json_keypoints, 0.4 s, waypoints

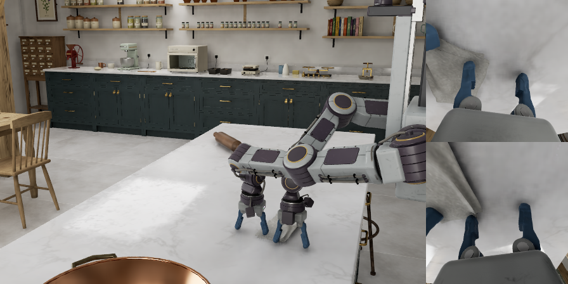R 344 84 935, -3 9 -100, -100 1 3, 72. L 478 54 936, 3 -9 -100, 100 6 3, 72. Base. Camera -6 1250 1524, 44 -86 -24, -89 -46 0
{"right": {"points": [347.8, 73.0, 1054.9, 390.3, 83.9, 934.1, 298.3, 84.4, 936.9]}, "left": {"points": [473.7, 64.4, 1055.8, 523.6, 56.6, 937.6, 431.8, 51.1, 935.0]}, "base": [0.0, 0.0, 0.000]}

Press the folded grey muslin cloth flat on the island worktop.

{"right": {"points": [348.1, 72.5, 1053.2, 389.7, 83.3, 932.0, 297.7, 83.8, 935.5]}, "left": {"points": [481.1, 65.6, 1055.7, 531.2, 58.1, 937.6, 439.4, 52.4, 934.8]}}
